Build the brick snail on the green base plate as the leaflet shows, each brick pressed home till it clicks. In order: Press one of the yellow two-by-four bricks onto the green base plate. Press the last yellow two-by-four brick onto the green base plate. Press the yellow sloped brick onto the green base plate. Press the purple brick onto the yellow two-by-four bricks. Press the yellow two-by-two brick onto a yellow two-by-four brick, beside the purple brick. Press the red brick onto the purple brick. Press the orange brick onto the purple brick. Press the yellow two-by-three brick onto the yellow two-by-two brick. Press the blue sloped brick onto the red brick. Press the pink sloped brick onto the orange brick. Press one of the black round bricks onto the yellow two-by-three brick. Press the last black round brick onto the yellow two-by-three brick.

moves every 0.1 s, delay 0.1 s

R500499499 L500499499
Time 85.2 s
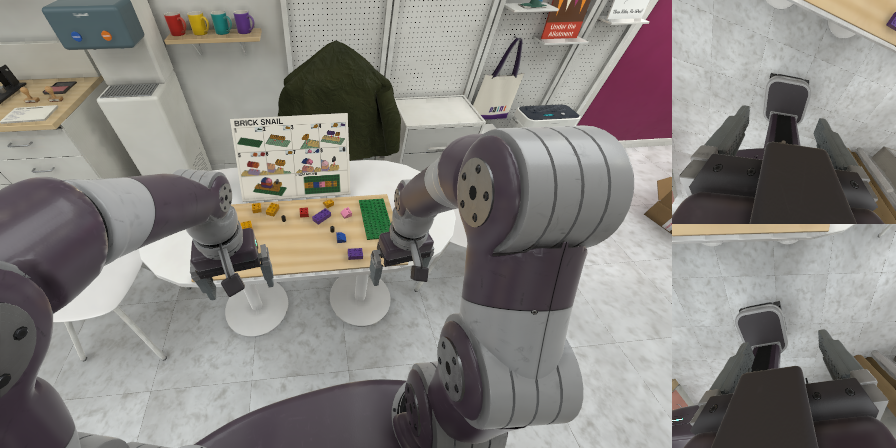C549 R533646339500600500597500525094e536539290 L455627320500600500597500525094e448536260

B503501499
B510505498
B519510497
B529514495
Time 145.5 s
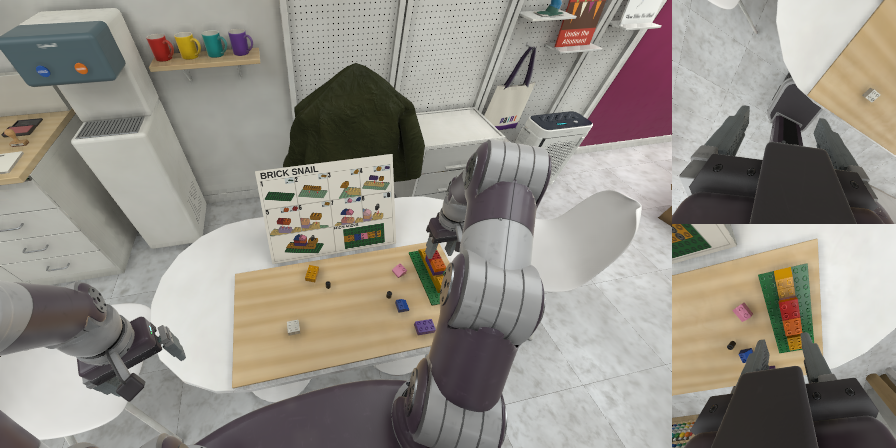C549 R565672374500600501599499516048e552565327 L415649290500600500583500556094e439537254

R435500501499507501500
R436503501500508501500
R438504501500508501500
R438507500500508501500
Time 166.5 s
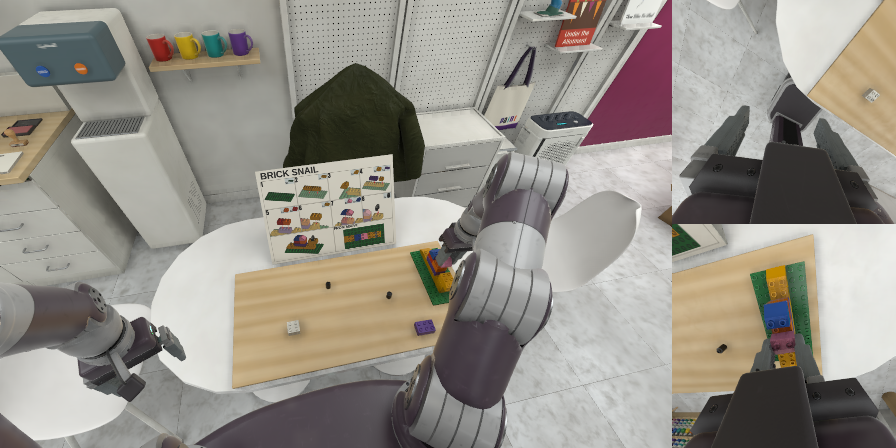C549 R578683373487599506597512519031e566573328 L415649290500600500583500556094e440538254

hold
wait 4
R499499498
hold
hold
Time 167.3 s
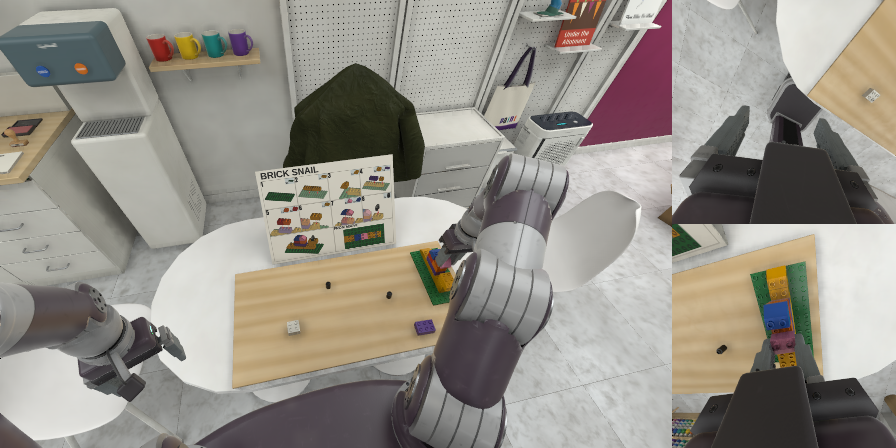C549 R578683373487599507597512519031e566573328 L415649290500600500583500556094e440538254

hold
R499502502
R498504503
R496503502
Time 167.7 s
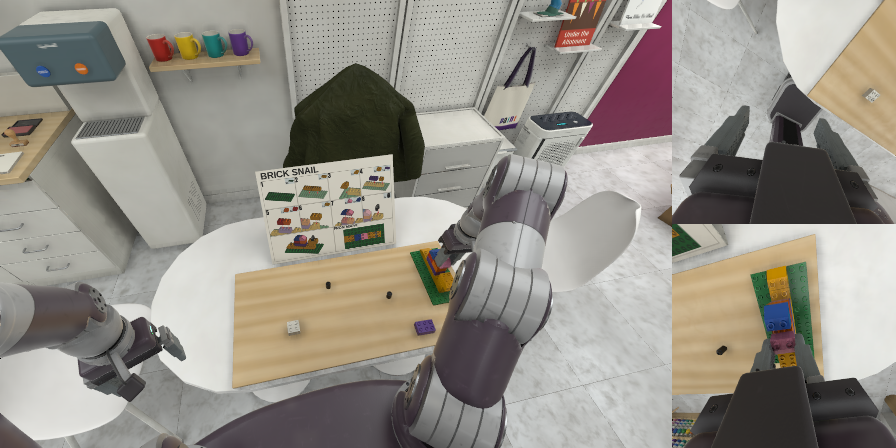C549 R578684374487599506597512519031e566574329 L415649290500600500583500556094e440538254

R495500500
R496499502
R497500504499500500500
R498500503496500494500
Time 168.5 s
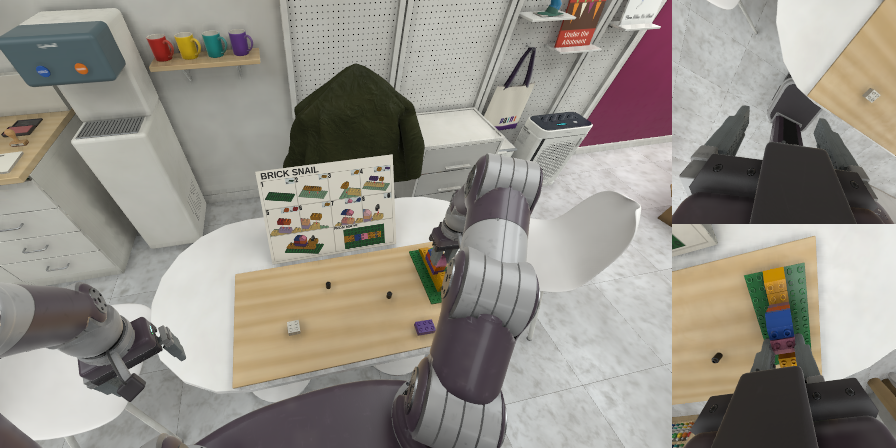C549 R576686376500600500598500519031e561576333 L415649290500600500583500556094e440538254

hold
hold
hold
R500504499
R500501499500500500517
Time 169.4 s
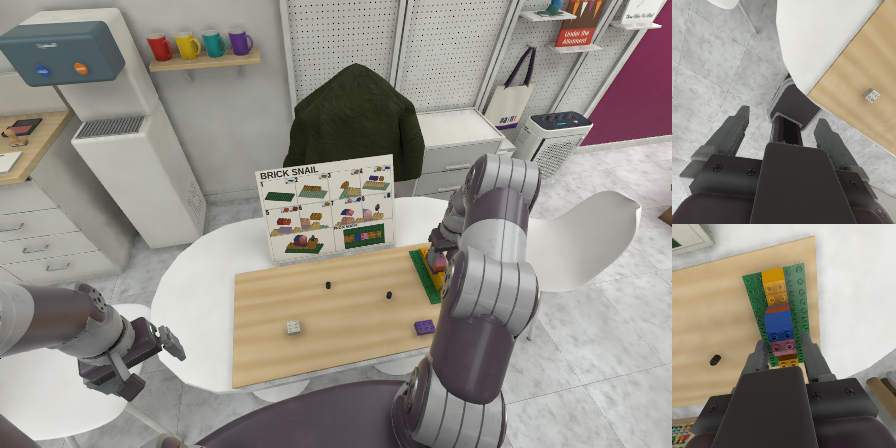C549 R576686376500600500598500519048e560576332 L415649290500600500583500556094e440538254

R499492498
R499484498
R499471499
R496462499500500500484
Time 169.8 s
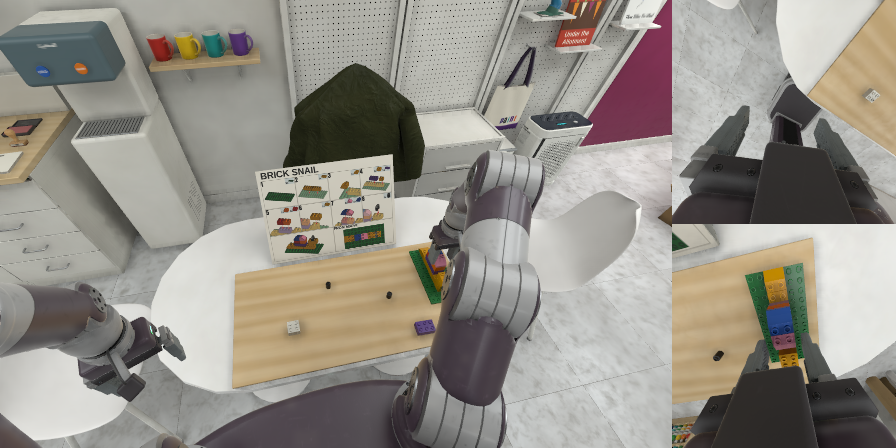C549 R576679375500600501598500518048e559571330 L415649290500600500583500556094e440538253

R481469491499501500500
R464483483
R454497478500502500500
R449508475500503501500
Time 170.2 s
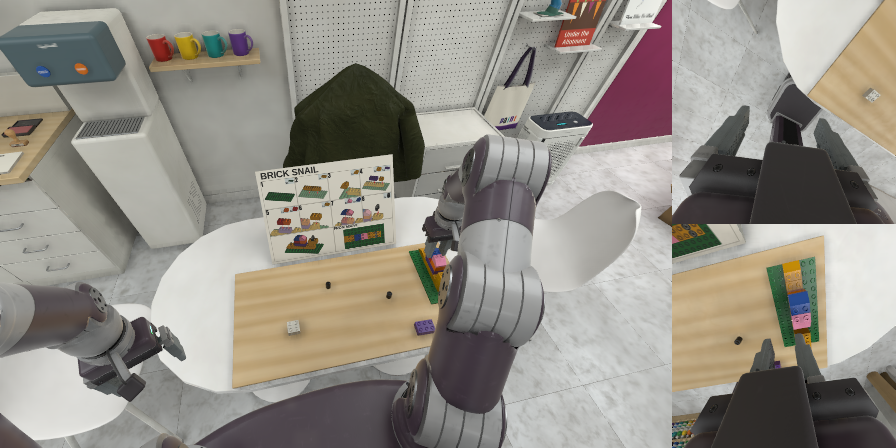C549 R563671370501600500599499517032e551562325 L415649290500600500583500556094e440538254

R452519473500503501500
R457526472499503501500
R464531477499503501500
R472533483500503501500e484516516 Le500501500
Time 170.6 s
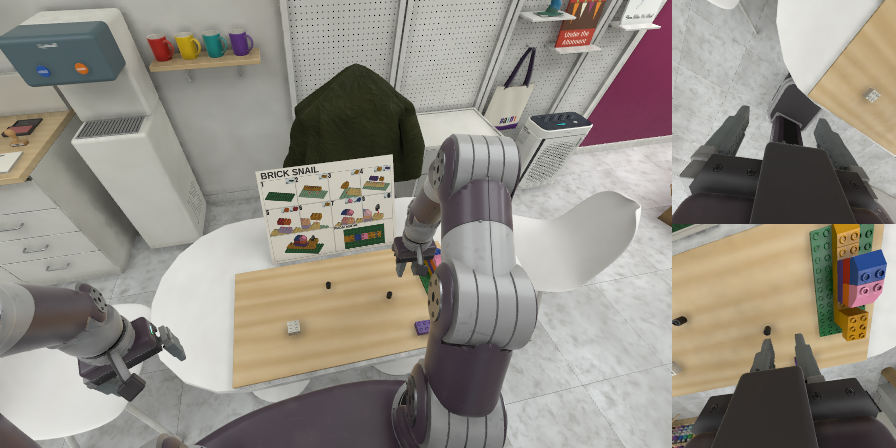C549 R544682360500600500599500512032e542564326 L415649290500600500583500556094e440538254

R481531489
R488527494500501500500
R494520497500501500500
R498512498
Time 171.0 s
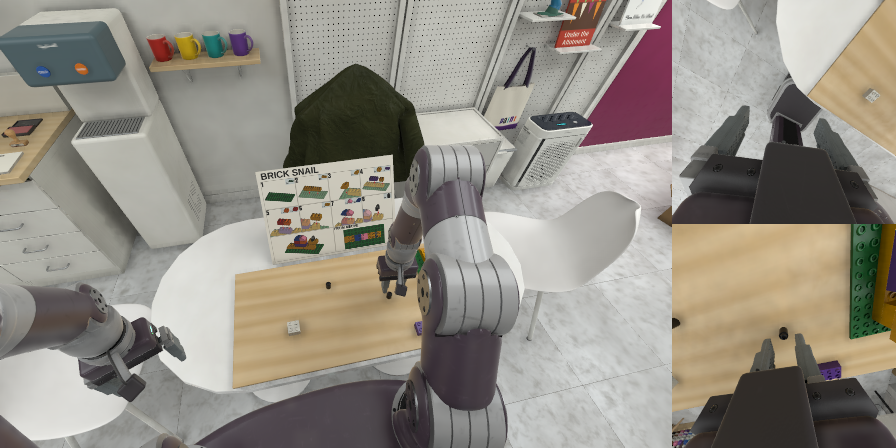C549 R538694357500600499600500510032e538571332 L415650290500600500583500556094e440538253

R500505498
hold
hold
R501506500
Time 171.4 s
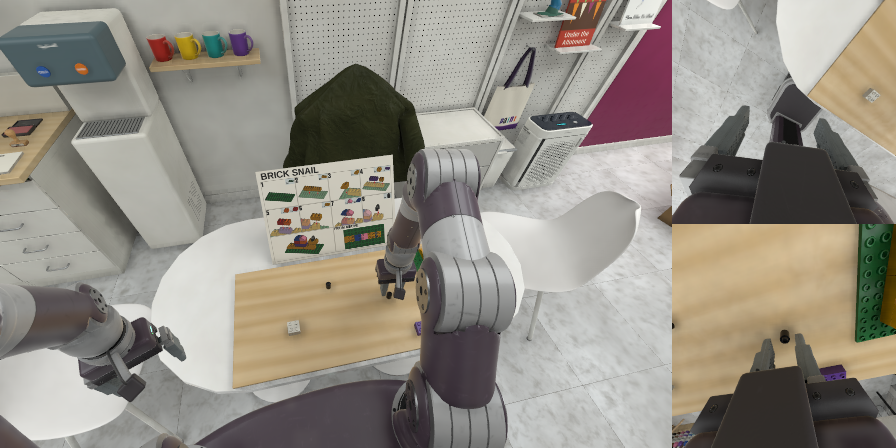C549 R538695356500600500600500510032e538573333 L415650290500600500583500556094e440538254

R501512500
R500514499
R500511499501500500476
R500506498
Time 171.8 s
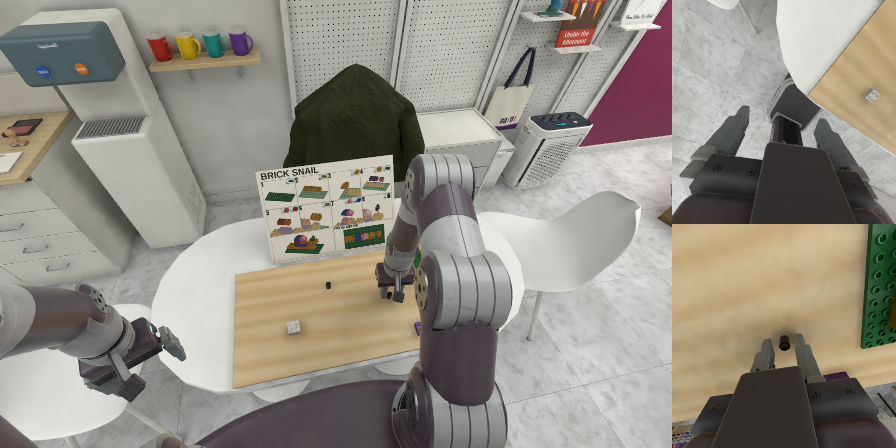C549 R539701356500600500600500510015e538577335 L415650290500600500583500556094e440538253

hold
hold
R500500499
R501492498500503500500
R502481499500508500500
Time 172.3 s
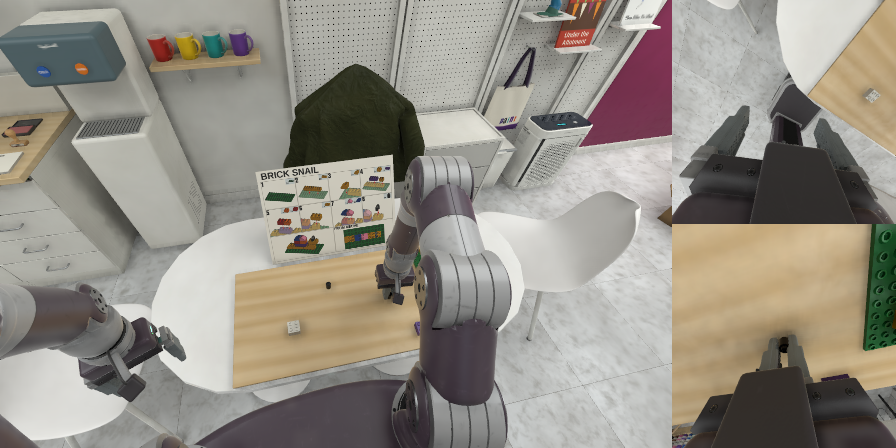C549 R539701356500600500600500509014e538576335 L415650290500600500583500556094e440538254

R509467501500520500500
R518457503500532500500
R530457504499540501500
R541462505499544500500
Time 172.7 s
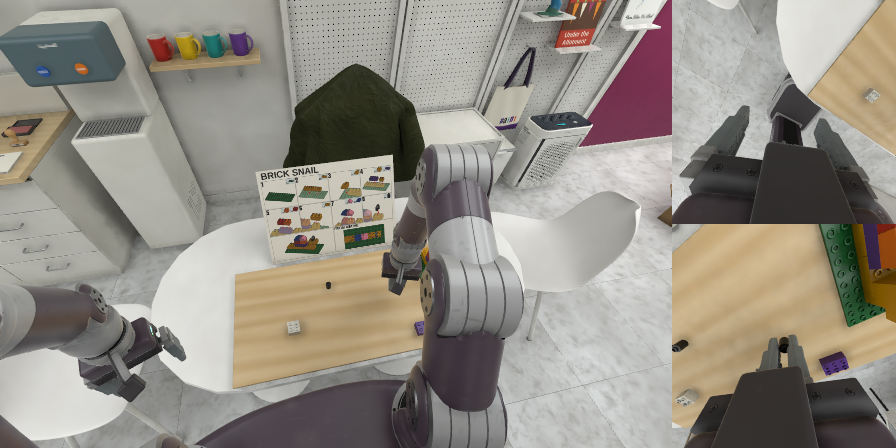C549 R544686357500600501596500474014e544564327 L415650290500600500583500556094e440538254

R549472506499545500500
R552482506499545500500
R551492506498543501500
R548501505497539503500
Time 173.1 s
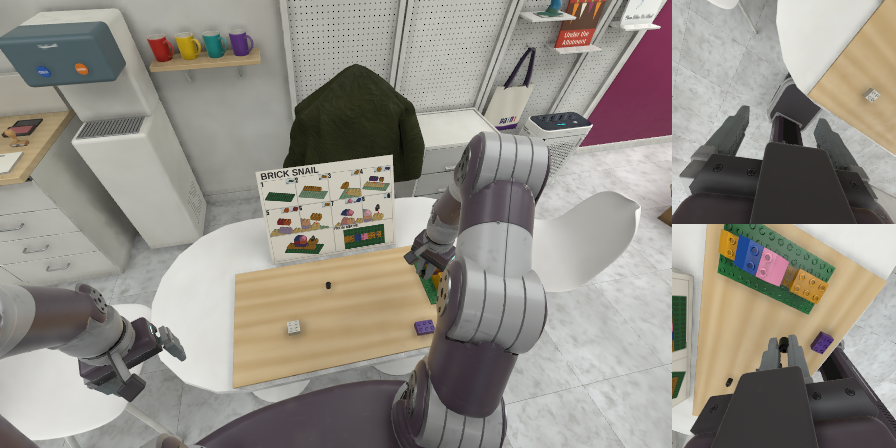C549 R565676360498600500559501419014e556561323 L415650290500600500583500556094e440538254

R539511503498531505500
R530518501498523506500
R517517500498513505500
R507513500499505504500
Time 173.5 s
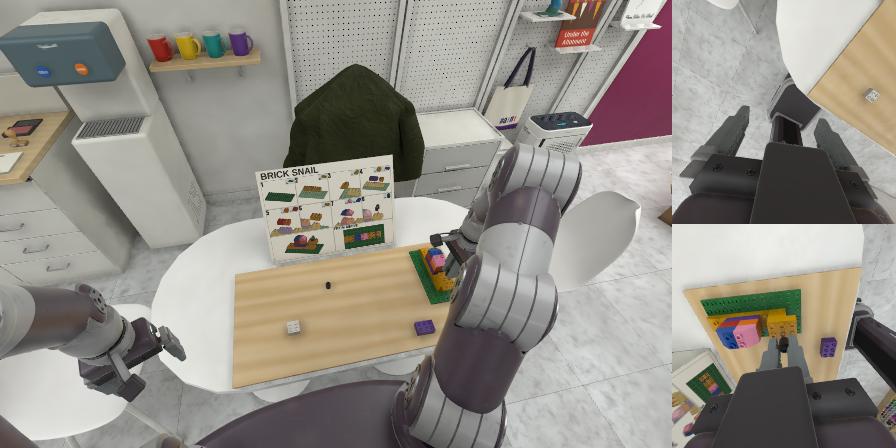C549 R580681361489599497521500402014e567570325 L415649290500600500583500556094e440538254

R502507499500502502500
R500501499501501501500
hold
hold
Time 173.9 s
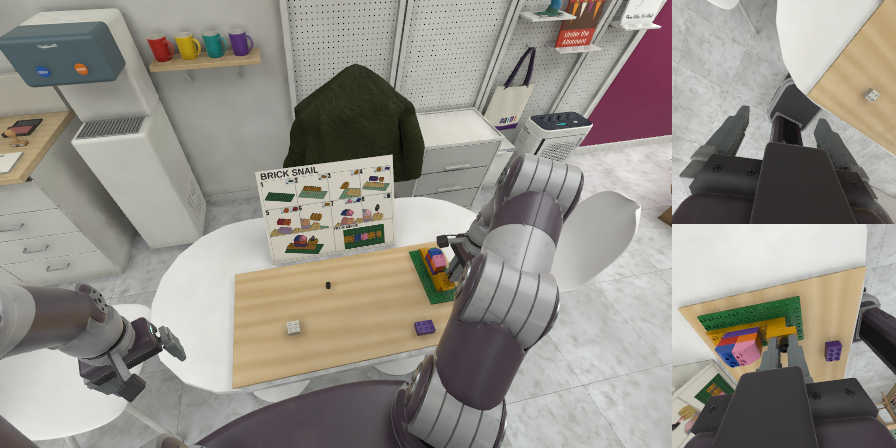C549 R581684362486599498518500402014e569571326 L415650290500600500583500556094e440538254

hold
R500500501
R501501502
R499500501
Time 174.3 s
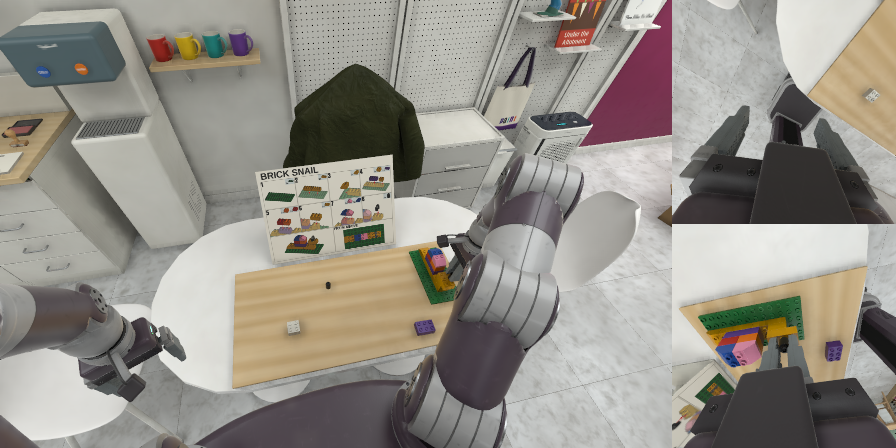C549 R581684362486599498518500402014e569572326 L415649290500600500583500556094e440538254

R496499499500500498500
R496499498501500493500
R497500498502500488500
R498502499502500490500
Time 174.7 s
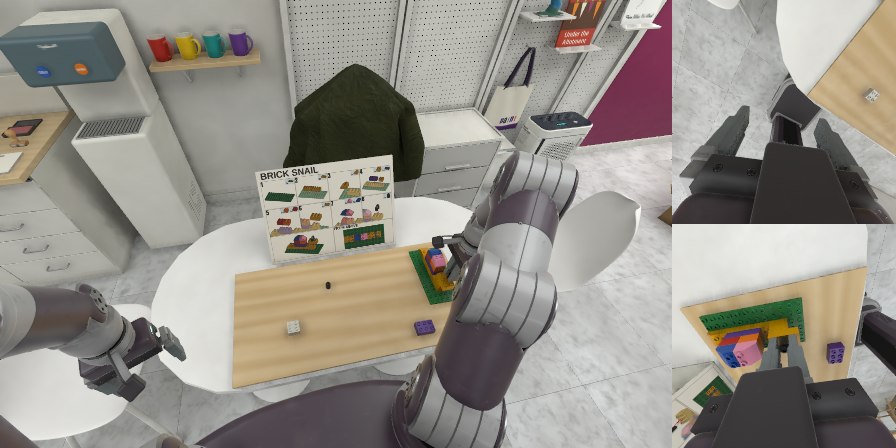C549 R580684362496600499518500402014e565570326 L415649290500600500583500556094e440538254

R500503499
R501503499500500499500
hold
hold
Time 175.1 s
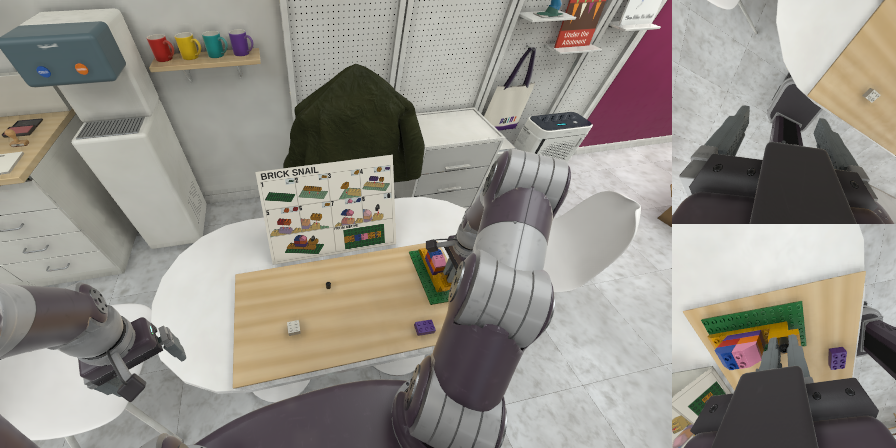C549 R580685362500600500518500402014e564570327 L415650290500600500583500556094e440538254

R500500498
R500499497500500500517
hold
hold
hold
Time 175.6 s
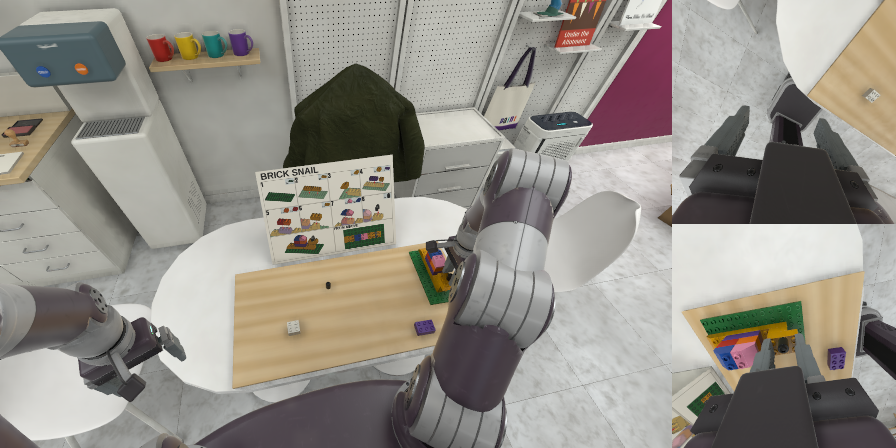C549 R580685361500600500518500402031e564570326 L415649290500600500583500556094e440538254

R500497499
R499490499
R499481499
R498467498
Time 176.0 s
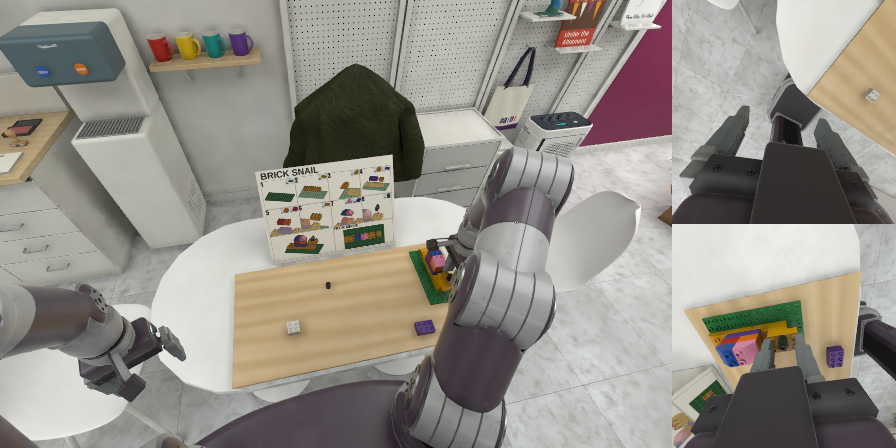C549 R580681361500600500518500402031e563567325 L415649290500600500583500556094e440538253

R493458498
R469468500500499500500
R444486503500498500500
R432498504500497500500
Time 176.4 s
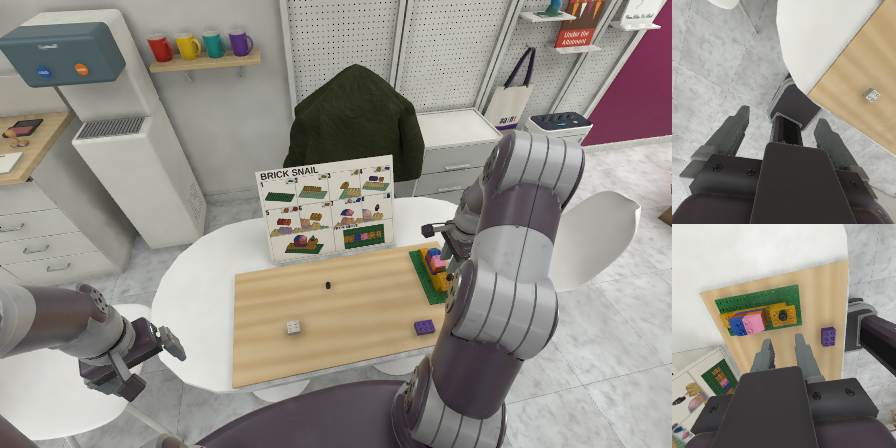C549 R567669362501600501519501402031e554558320 L415649290500600500583500556094e440538254

R430504503499496501500
R432507502499496501500
R436508502500496501500
R435510502500496501500
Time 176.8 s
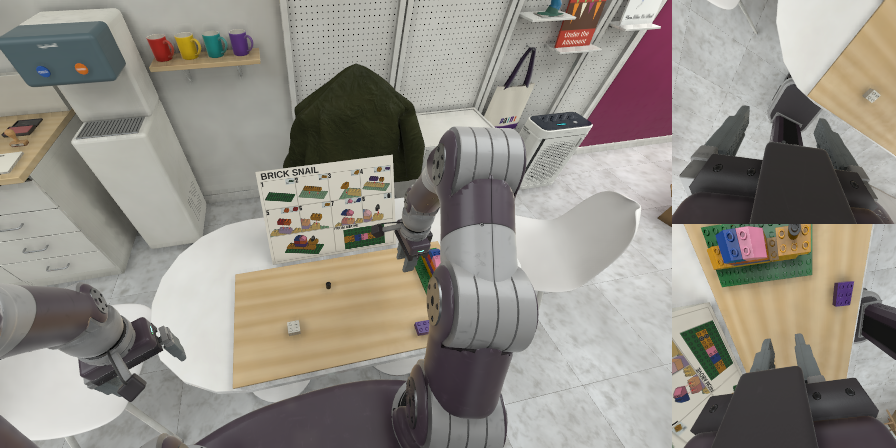C549 R539671364501600500525500403031e538558322 L415650290500600500583500556094e440538254

R434514501500496501500
R436517500500496501500
R439519498500496502500
R443523498501496502500
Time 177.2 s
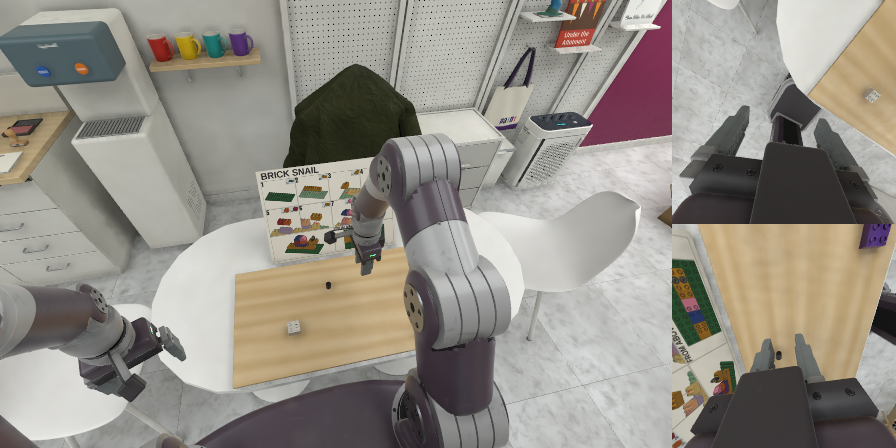C549 R512678364501600499531499405031e522564326 L415650290500600500583500556094e440538254

R450527499501496501500
R462530500500497501500
R474530500
R486525500
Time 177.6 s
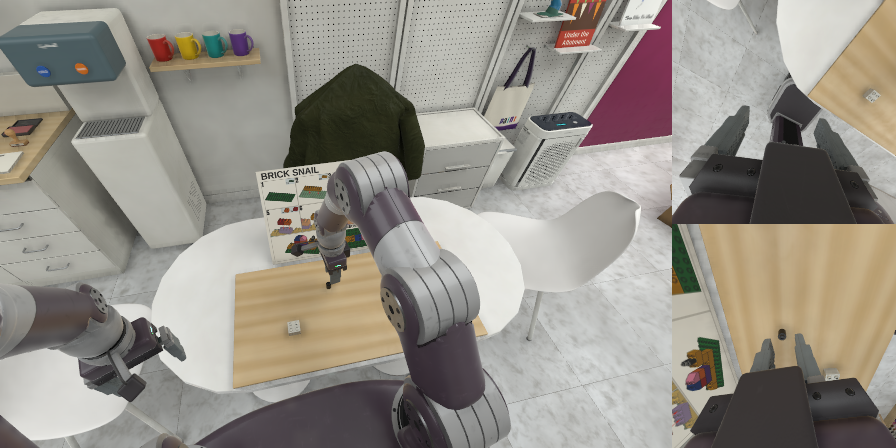C549 R495691364501600499535499406031e510575330 L415650290500600500583500556094e441538253

R494517500
R499508500501499501500
hold
R500500499
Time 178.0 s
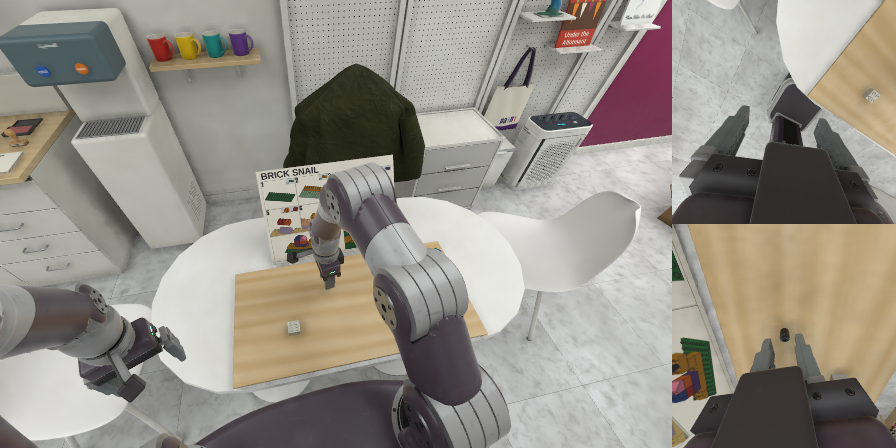C549 R493696365500600500535500406031e509579331 L415650290500600500583500556094e440538253

hold
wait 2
R501499500
R502499500
hold
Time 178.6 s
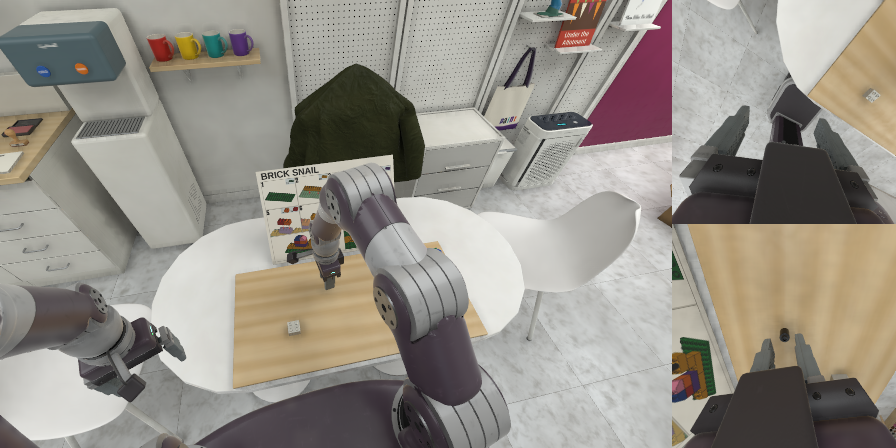C549 R493696365500600500535500406031e509579331 L415650290500600500583500556094e440538253

hold
hold
R500506498
R500512498
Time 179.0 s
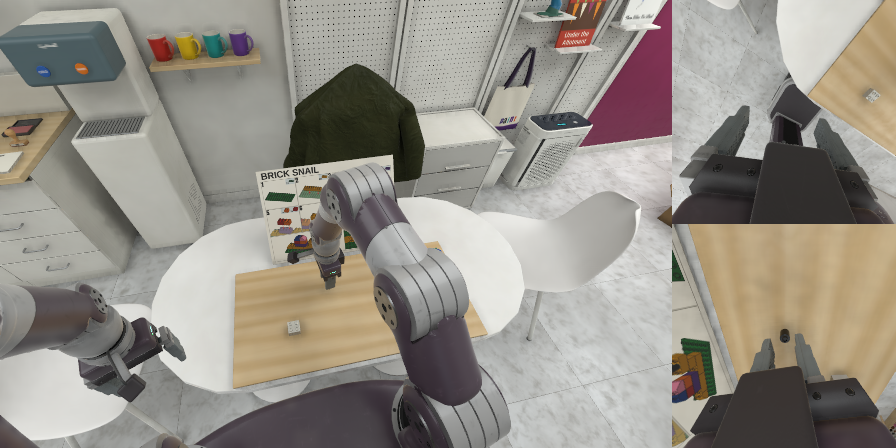C549 R493697365500600500535500406031e509580332 L415650290500600500583500556094e440538254

R500513498
R500511498500500500477
R500506499
hold
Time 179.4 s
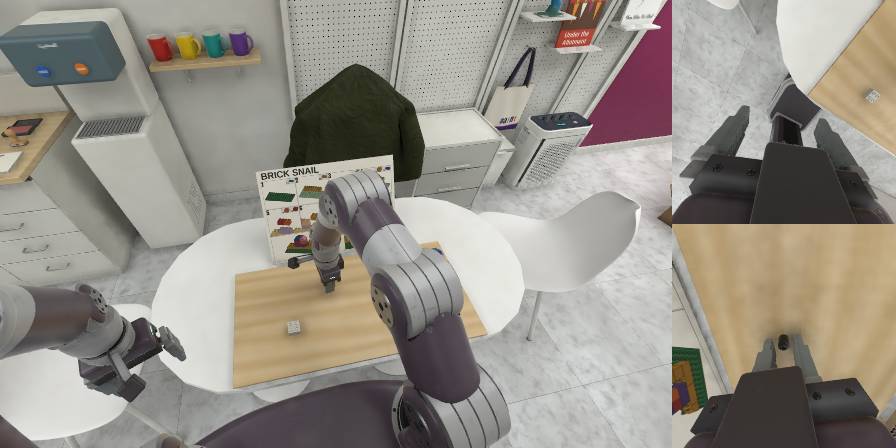C549 R493702364500600500535500406015e508584333 L415650290500600500583500556094e440538253

hold
R501498499
R503491500
R507483501500501500500
R521475500500502500500
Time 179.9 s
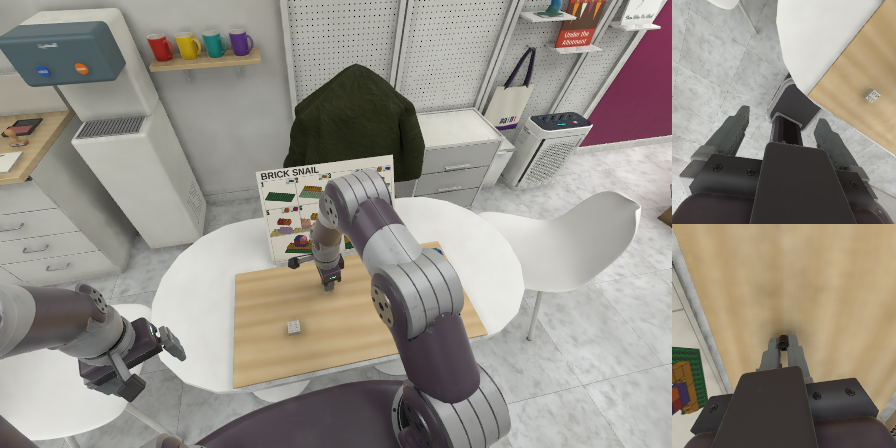C549 R494699364500600500535500406015e509581332 L415650290500600500583500556094e440538253

R536471499500503500500
R549472498500503500500
R556476498499504500500
R559480496499504499500
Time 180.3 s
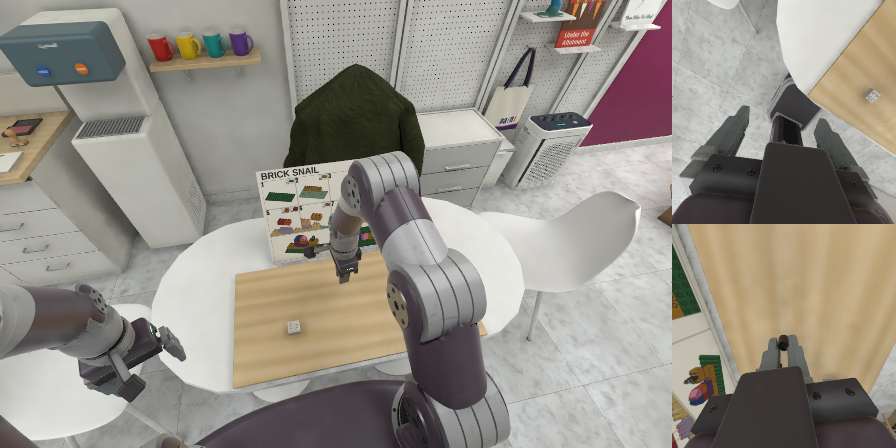C549 R510688364499600501531501405015e523569329 L415650290500600500583500556094e440538254

R560483494500504499500
R563488495500505499500
R565493496499505499500
R565496497499504499500
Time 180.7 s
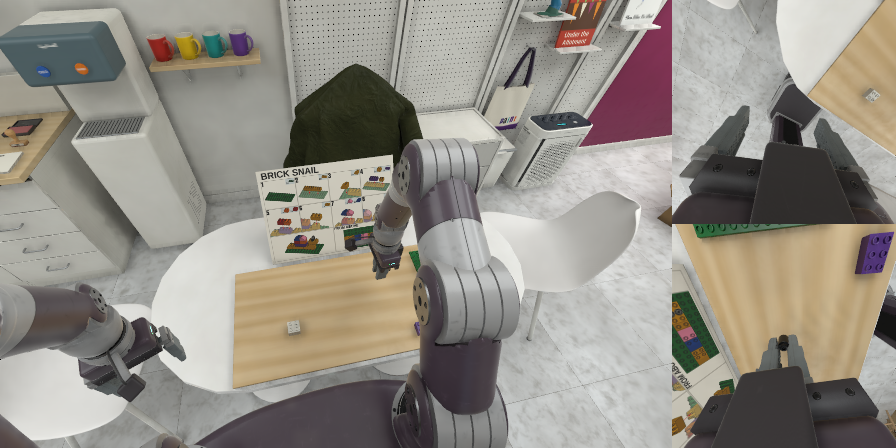C549 R537682363499600500524501403015e540564327 L415650290500600500583500556094e440538254

R563497497500504498500
R556499497501504496500
R550501496501503494500
R539503496501502492500
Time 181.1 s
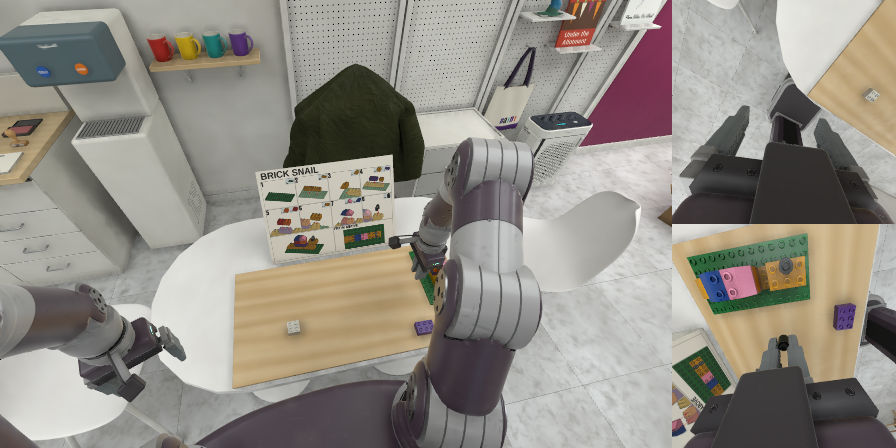C549 R562681362501600501519500402015e553565325 L415649290500600500583500556094e440538254

R530504497501502491500
R520505499501501492500
R511504499501500494500
R505502500
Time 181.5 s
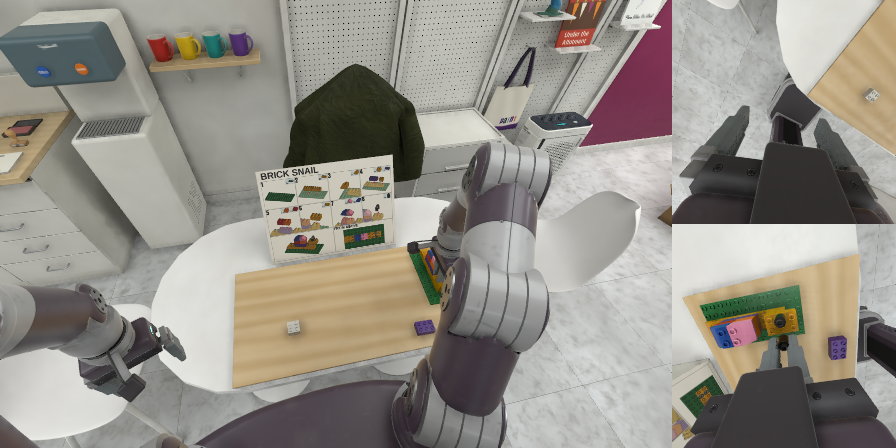C549 R573683361512599502517500401015e555567326 L415650290500600500583500556094e440538254

hold
hold
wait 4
R499499499
hold
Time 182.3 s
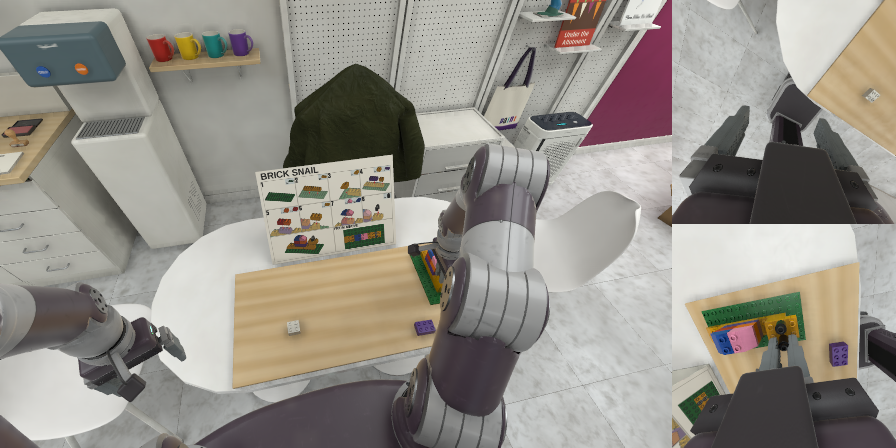C549 R574684361514599502517500401015e555567326 L415650290500600500583500556094e440538254

hold
hold
R500501498
R500503498
R502502498
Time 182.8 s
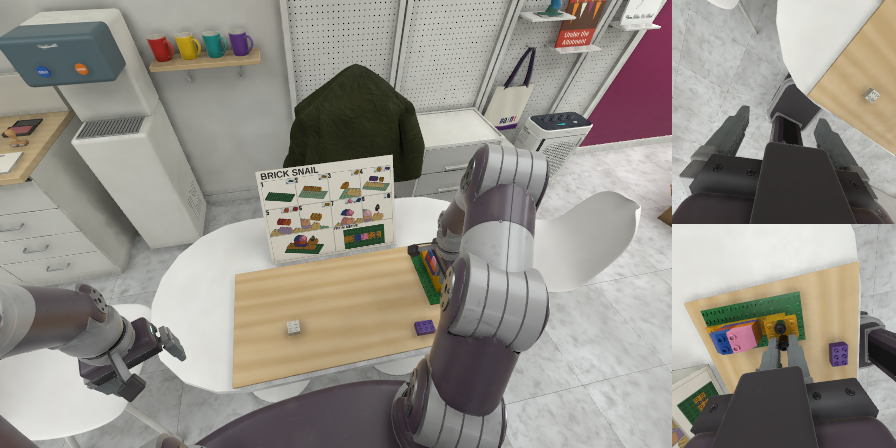C549 R574685360513599502517500401015e555567326 L415650290500600500583500556094e440538254

R504501499500500501500
R504501499499500506500
R503501500498500511500
R502503500499500510500
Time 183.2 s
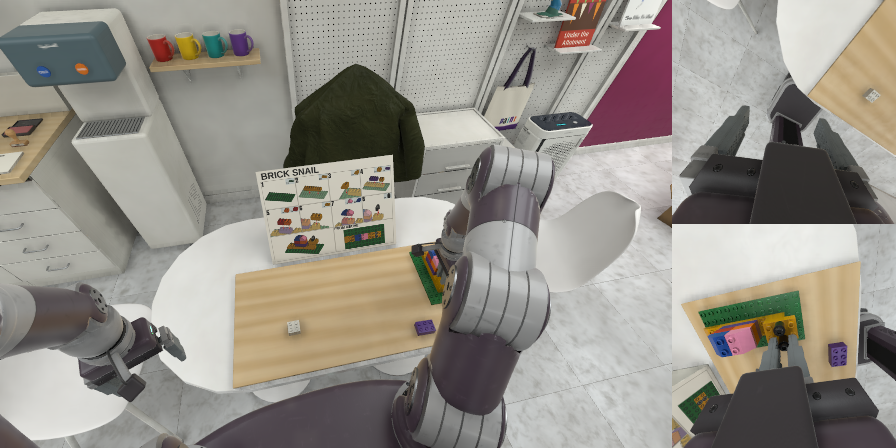C549 R575685361505600501517500401015e560568326 L415650290500600500583500556094e440538254

R500505500500500506500
R500506500
hold
hold
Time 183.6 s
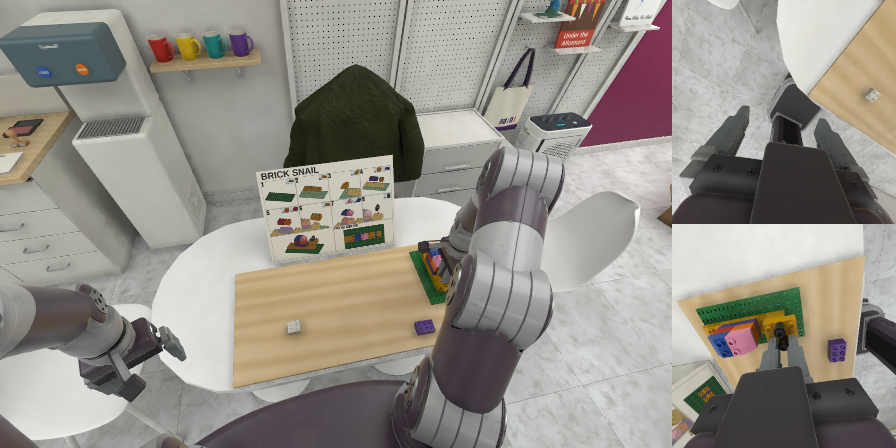C549 R576685361500600501517501401015e562569327 L415650290500600500583500556094e440538254

hold
R500503499504500495500
R500500498509499492500
R500499500506499495500
R502499503
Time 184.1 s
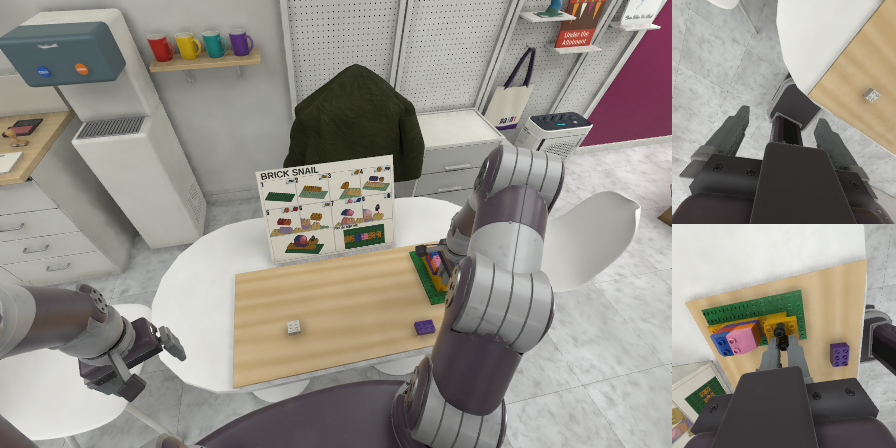C549 R575685360507599509518507402015e559566324 L415650290500600500583500556094e440538254

R503499503495500504500
R502500502491500508500
R500503501494500506500
R499505500
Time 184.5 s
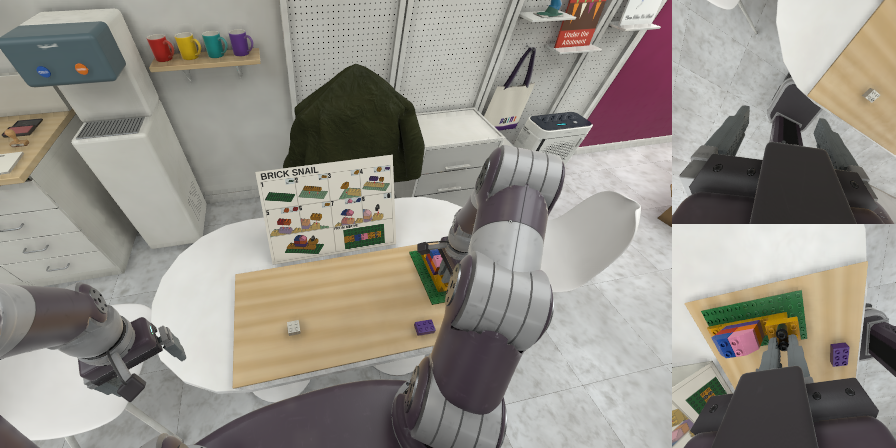C549 R576685362501600500518500402015e561569327 L415649290500600500583500556094e440538254

R499506499
hold
hold
R500503500493499502500
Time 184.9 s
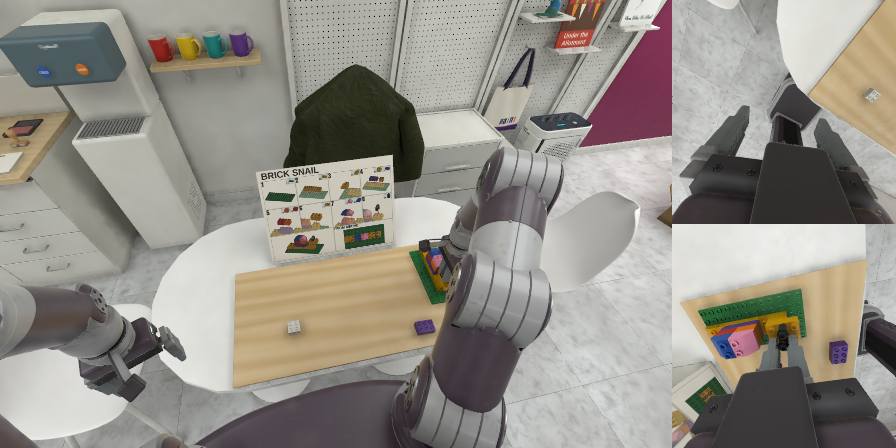C549 R576685362501600500518500402015e562569327 L415650290500600500583500556094e440538254

R501500501488499503500
R501499499491500502500
R499499496498500501500
R498500494507500499500
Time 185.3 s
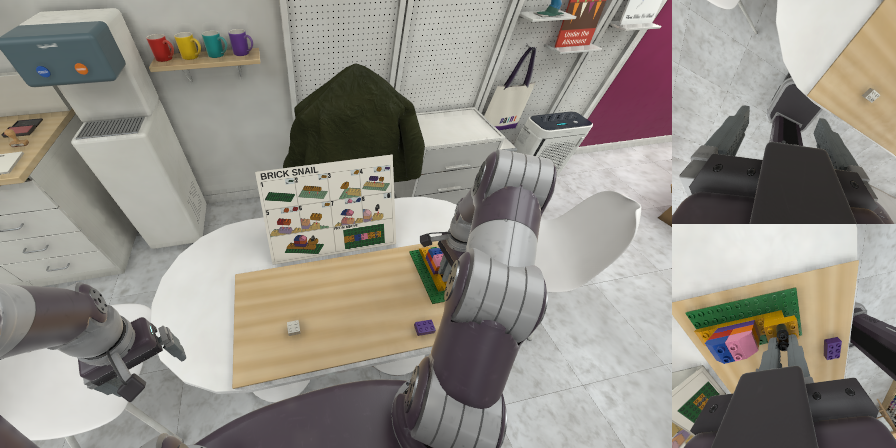C549 R576684361498599488519489402015e562572329 L415649290500600500583500556094e440538253

R499501495512500497500
R499503497508500498500
R500505499
R500505499500500500500
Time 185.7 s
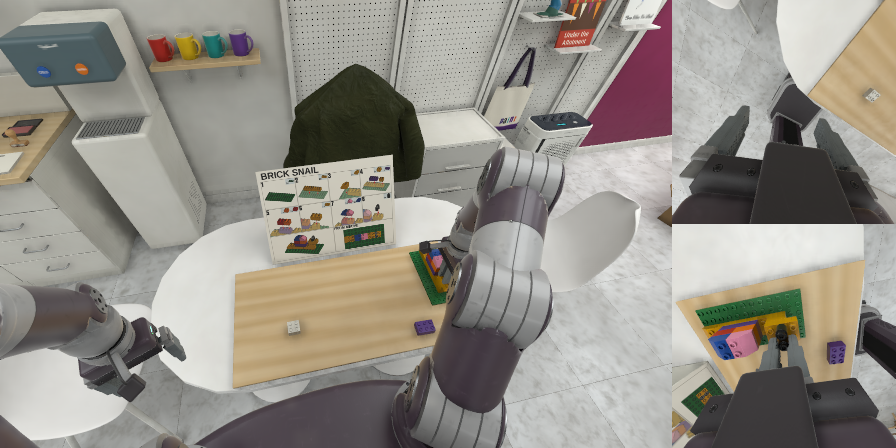C549 R576685361500600500519500402015e562569327 L415649290500600500583500556094e440538254

hold
hold
R500501499
R499500498500500500517
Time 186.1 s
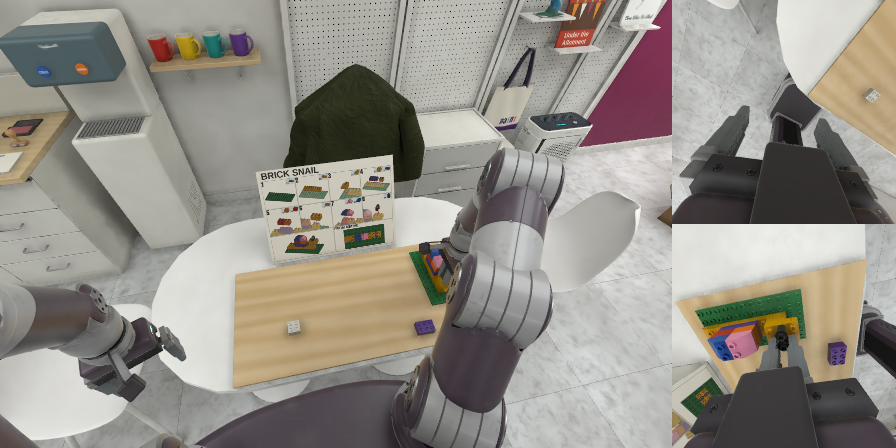C549 R576686361500600500519500402015e562569327 L415650290500600500583500556094e440538254

hold
hold
R500499499
R500498499
R499493499
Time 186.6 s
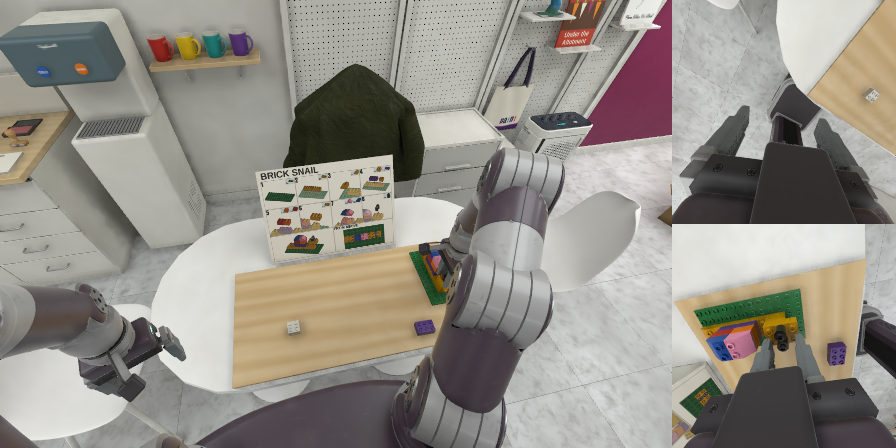C549 R576686360500600500519500402032e562569326 L415649290500600500583500556094e440538254

R498485499500500500540
R498473497500500500540
R498464493500500500540
R493462480500500500527
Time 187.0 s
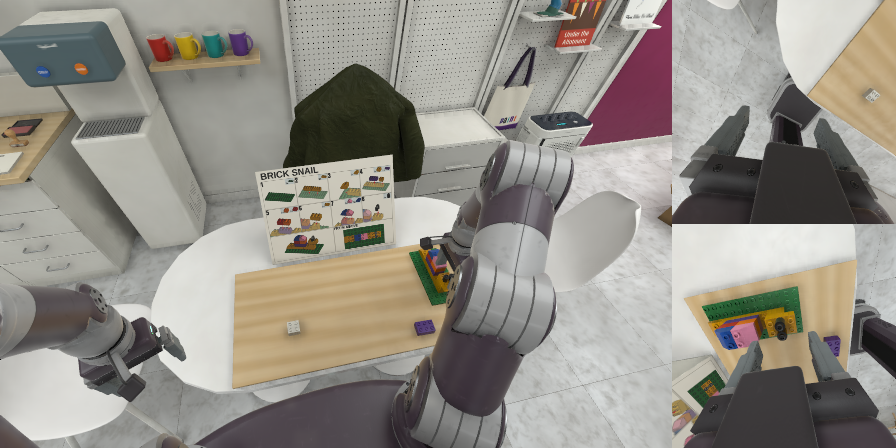C549 R575675359500600500519500402076e559562321 L415650290500600500583500556094e440538253

R487465467
R484471463
R484476466
R487482471
